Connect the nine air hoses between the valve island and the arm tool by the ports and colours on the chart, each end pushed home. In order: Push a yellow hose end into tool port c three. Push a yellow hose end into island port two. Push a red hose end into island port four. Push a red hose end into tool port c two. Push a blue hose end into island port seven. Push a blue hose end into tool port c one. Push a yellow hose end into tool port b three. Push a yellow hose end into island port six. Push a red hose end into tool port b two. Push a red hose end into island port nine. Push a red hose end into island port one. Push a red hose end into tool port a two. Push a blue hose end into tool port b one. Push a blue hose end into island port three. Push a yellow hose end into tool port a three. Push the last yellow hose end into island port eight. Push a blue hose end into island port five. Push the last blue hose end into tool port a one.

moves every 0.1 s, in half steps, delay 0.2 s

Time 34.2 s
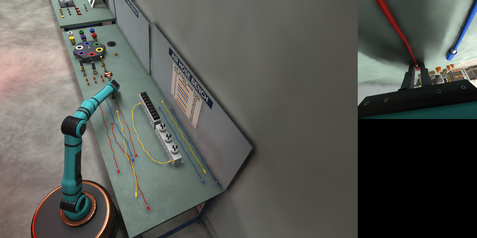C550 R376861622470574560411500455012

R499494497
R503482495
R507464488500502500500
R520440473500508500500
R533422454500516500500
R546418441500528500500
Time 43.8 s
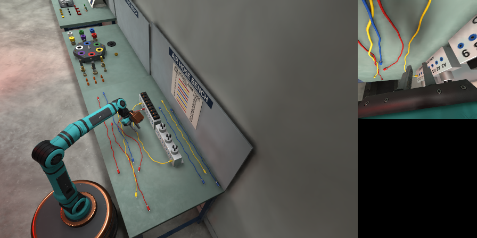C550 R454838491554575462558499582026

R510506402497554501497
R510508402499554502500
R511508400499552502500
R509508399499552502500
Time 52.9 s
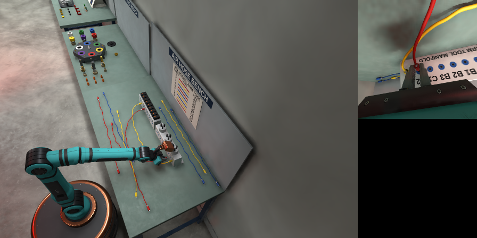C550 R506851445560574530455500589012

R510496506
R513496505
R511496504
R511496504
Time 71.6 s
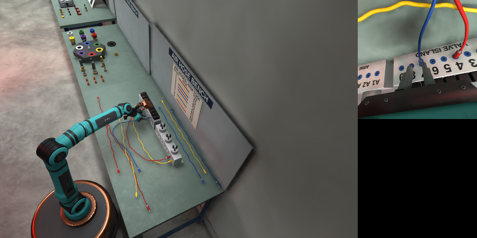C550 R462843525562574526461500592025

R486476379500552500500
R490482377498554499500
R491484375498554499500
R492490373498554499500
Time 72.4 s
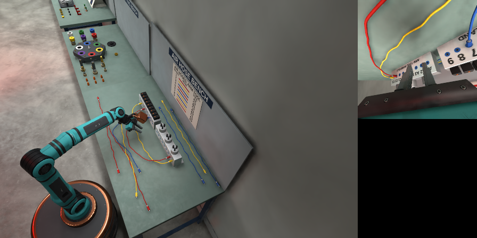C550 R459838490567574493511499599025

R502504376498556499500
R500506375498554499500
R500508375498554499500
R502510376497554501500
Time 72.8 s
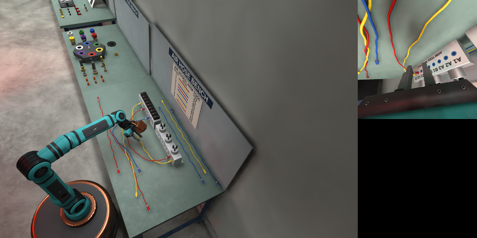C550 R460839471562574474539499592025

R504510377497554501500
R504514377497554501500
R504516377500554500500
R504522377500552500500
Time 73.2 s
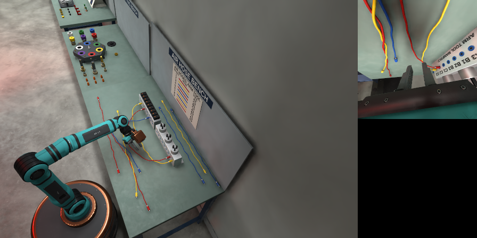C550 R461841452552574458563500577025

R504524380500550500500
R504528389497542501500
R504530405497530501500
R502528428497518501500
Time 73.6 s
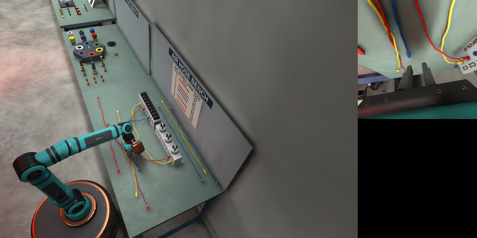C550 R461844434539575446581499558025

R502524453
R500520472
R499514486
R500508493
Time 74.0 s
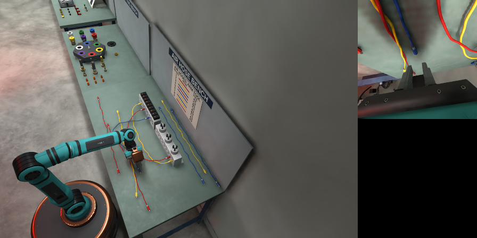C550 R462849425534574443586500551025

hold
hold
hold
hold
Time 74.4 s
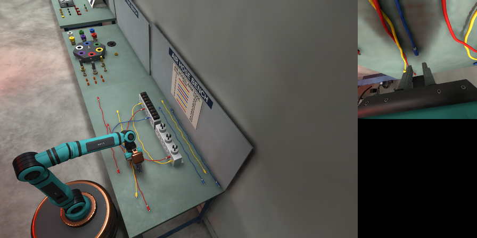C550 R462850424534574442586500551025

hold
hold
R497498501
hold
hold
R497500501
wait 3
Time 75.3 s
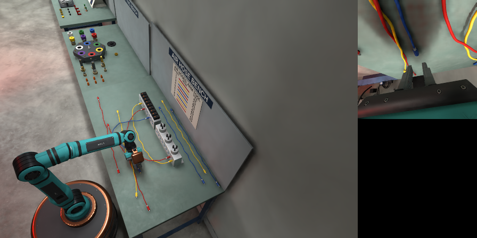C550 R462850424534574442586500551025

R500514500
R501530503
R502542504500498500500
R501544503
R499538502
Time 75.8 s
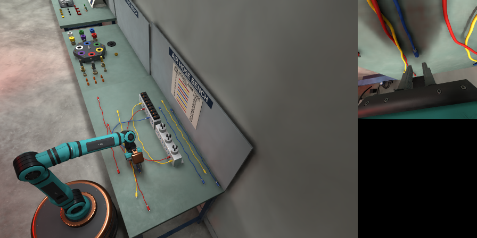C550 R462853425534574442586500551025

R499532502
R500524500
R500516500
hold
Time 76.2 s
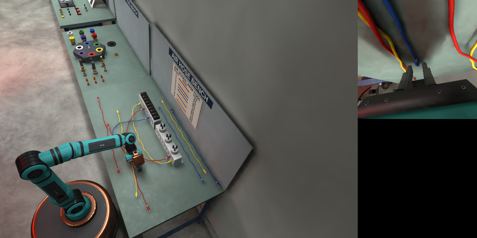C550 R462859425535574443585500552025

hold
R498500499
R498500499501500498475
hold
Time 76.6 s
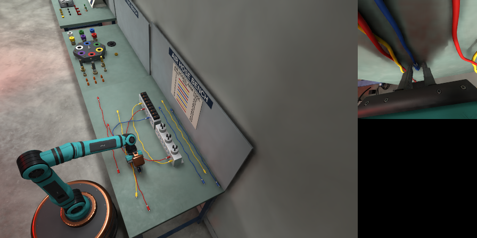C550 R462861425535574443585500552025

hold
hold
R500488500
R503472502
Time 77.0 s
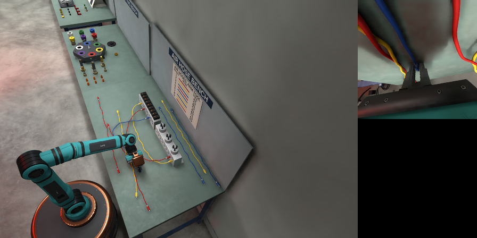C550 R462861425535574443585499552013

R508452507500494500500
R513436510500482500500
R517432514500468500500
R521436516500458500500
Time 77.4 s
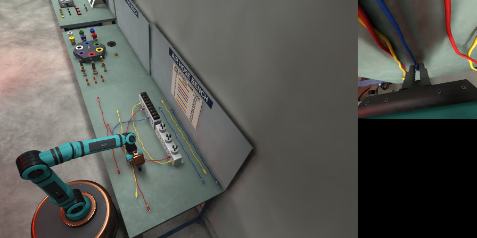C550 R464856426537574444584500554013

R526444519500452500500
R529454521500448500500
R534460524501446498500
R535464527501446498500
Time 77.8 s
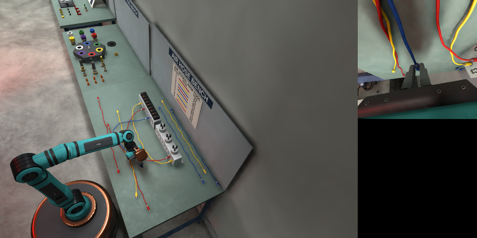C550 R467847429548575454569501573013

R539470529501446498500
R540476530501446498500
R544482532501446498500
R544486532501446498500
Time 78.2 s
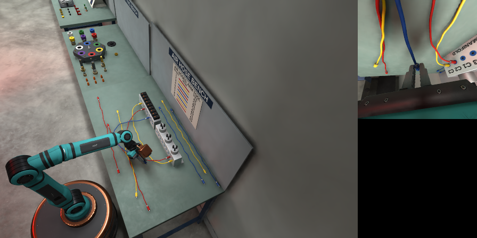C550 R473842434559575469545501589013

R546492533501446498500
R547496531501446498500
R547500531503446499500
R547504531503446499500
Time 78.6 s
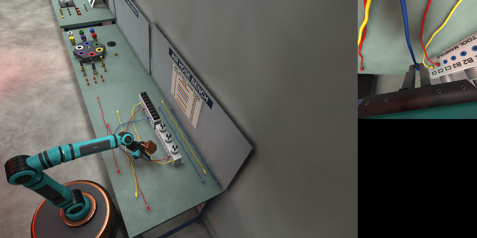C550 R480841439565575487518501598013

R547508531503446499500
R546510529501446498500
R546514529501446498500
R544516528501446498500
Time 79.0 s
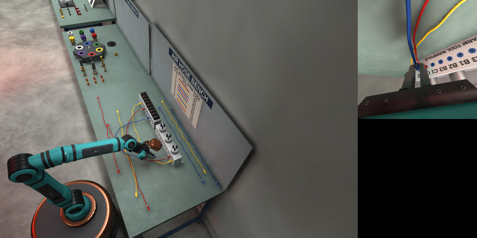C550 R488842444566575507489500599013

R544518528503450499500
R543518525503458499500
R543520525501468498500
R543522525501480498500
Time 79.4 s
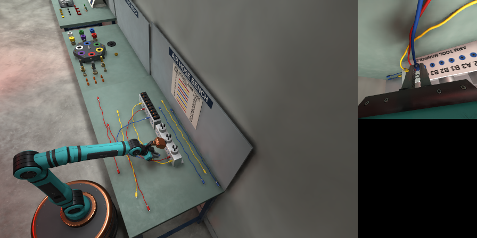C550 R495845448562575525463500593013

R538522522
R531520518
R521514512
R512508507
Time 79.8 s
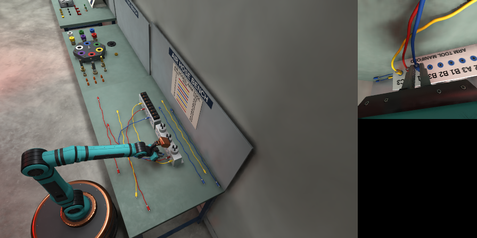C550 R502850452560574530455500589013

hold
R502500501
hold
hold
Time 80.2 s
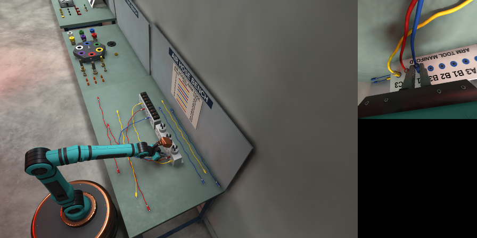C550 R503850453560574530455500589013

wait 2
R502498501499500502500
R505498503498500503500
R509498505
R510498506
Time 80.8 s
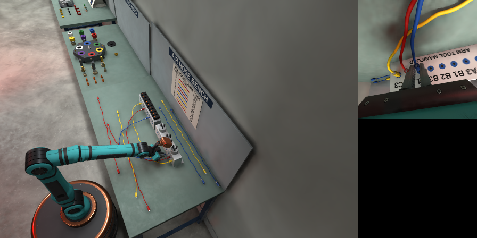C550 R503851453560574530455500589013

R510498506
R509496508
R509496508
R509496508
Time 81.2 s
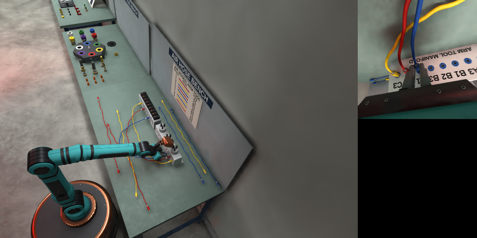C550 R505851454558575530455500589013

R510496506
R514498508
R515498506
R517498507
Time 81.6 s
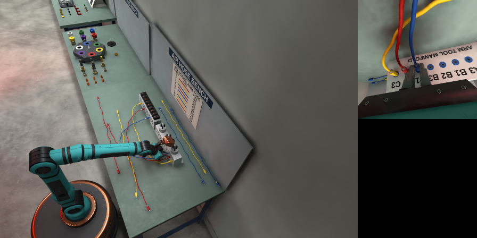C550 R506850455558576530455500589013

R515498506
R513500505
R498498499500500500500
R498498499501500498500
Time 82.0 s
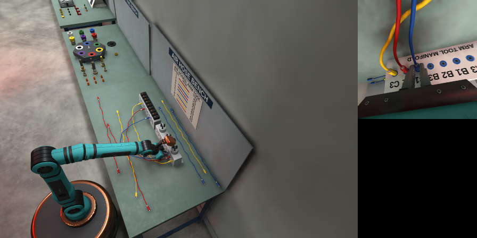C550 R508850455557576529455500589013

hold
hold
hold
hold
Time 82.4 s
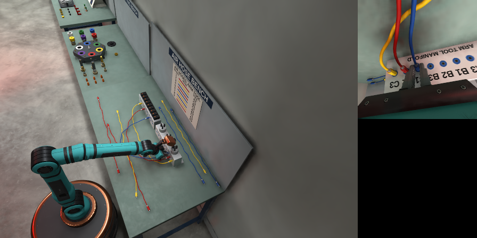C550 R508850455558576530455500589013

hold
R498500499501500498500
R497500498
hold
hold
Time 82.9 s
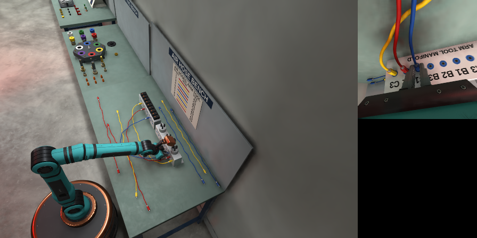C550 R508850455558576530455500589013

R497500498500500500515
R497498498500500500508
hold
hold
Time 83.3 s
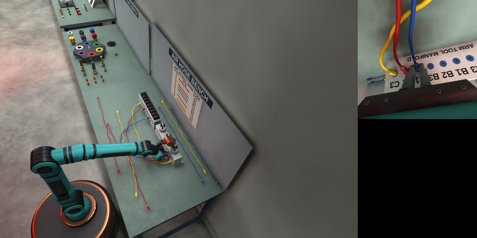C550 R508851455558575530455499589023

R497496498
R489484491
R476472482498502499500
R460458465498510499500
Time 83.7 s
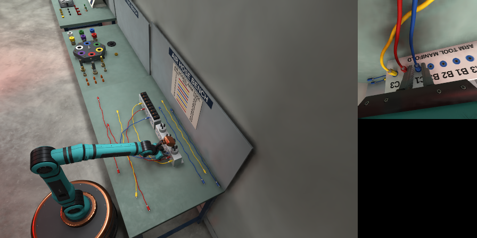C550 R507850455558575530455499589021

R448454450500520500505
R446458441500534500500
R451466442500542500500
R457476443500548500497
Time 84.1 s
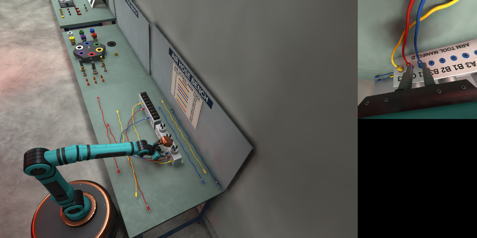C550 R501844449561575525462500592026

R458482444500550500500
R459484442498552499500
R460486440498552499500
R461488439498552499500
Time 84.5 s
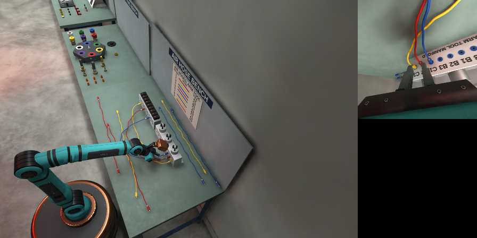C550 R493841439565576507490499600023

R461490439498552499500
R462492437498552499505
R462494437498554499500
R462498437498552499500
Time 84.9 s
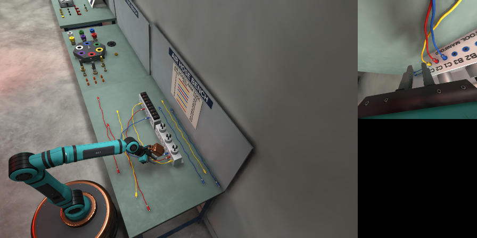C550 R489840431565575491514499599028

R461498439498552499500
R461500439498552499500
R463502440500552500500
R463504440499552502503
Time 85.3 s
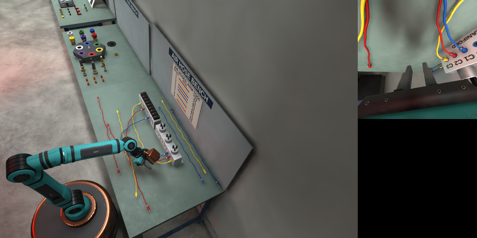C550 R483840421561575473541499591028

R464504438499552502500
R464504438497552501495
R464506438497552501500
R463508440499552502500
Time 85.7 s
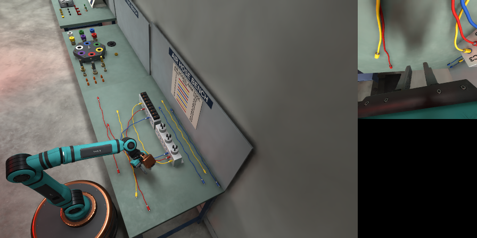C550 R478840412551575458565499576031

R463510440499552502500
R461510439499552502500
R462510437499552502500
R464512438499554502500
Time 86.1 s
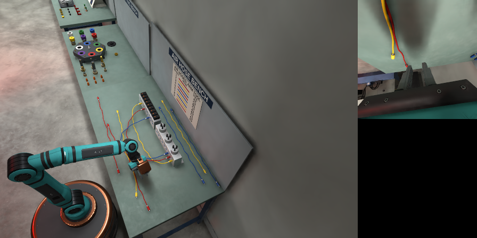C550 R473842402538575445583499556026

R466514439499552502500
R465518441499550502500
R467520442499546502500
R466524443499538502500
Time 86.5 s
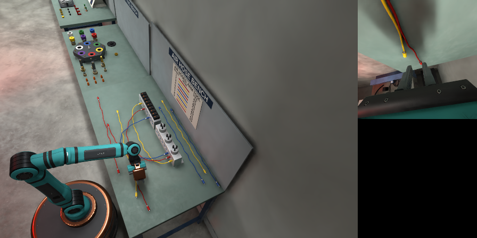C550 R468844393521575437595499531026

R470526448499528502500
R476526458
R484522472
R490516485
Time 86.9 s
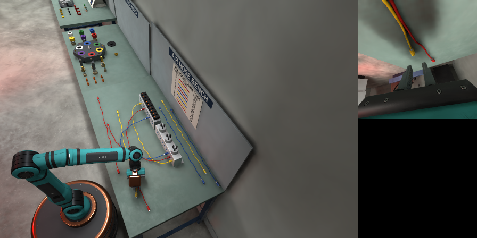C550 R463848384510574434599500514026

R495510493
hold
hold
hold
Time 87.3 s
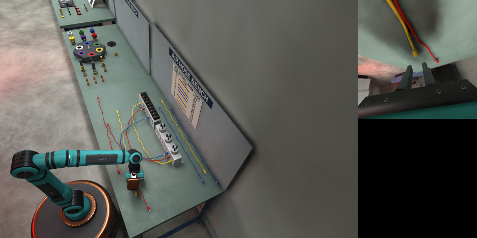C550 R462850382509574434599500513026

hold
R497514501
R498530503500502500500
R498542503
R499544502
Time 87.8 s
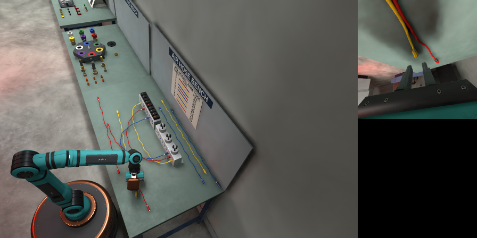C550 R462852383509574434599500513026

R500538500
R498530499
R498522499
R497516501
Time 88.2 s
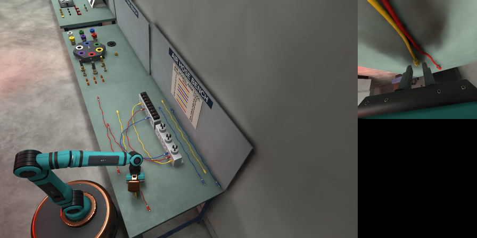C550 R462859383508574434599500512026

hold
hold
hold
R498498499501500498474
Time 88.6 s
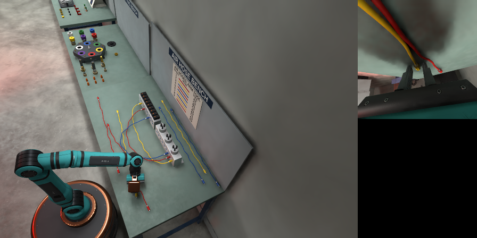C550 R462861383508574434599500512026

hold
hold
hold
R497496501
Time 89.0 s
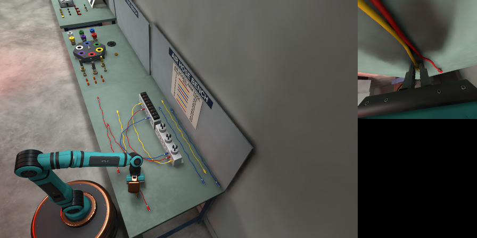C550 R462861383508575434599499512013

R500482504
R501464510
R507442525500492500500
R512428539500482500500
R515428550500468500500
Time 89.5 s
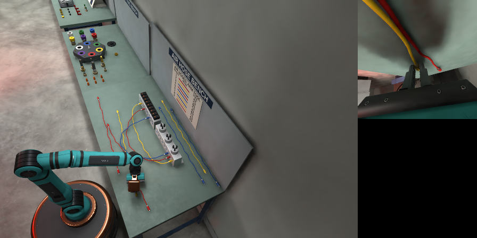C550 R463857384509575434599500513013

R515438555500458500500
R516448556500452500500
R517458558500450500500
R521464560501448498500
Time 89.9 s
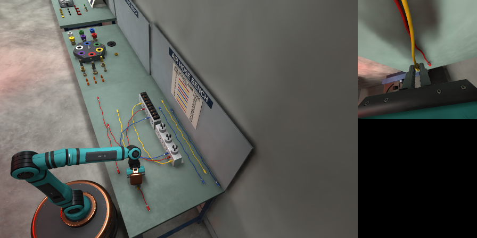C550 R466846393523574437594500535013

R521470563501448498500
R520474565501448498500
R519476567501448498500
R521482568501448498500
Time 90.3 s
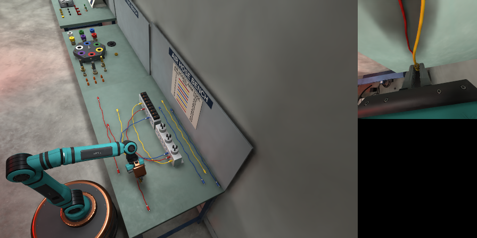C550 R469842402537574445583500556013

R523484569501448498500
R524488567500448500500
R524488567500448500500
R524490567501448498500
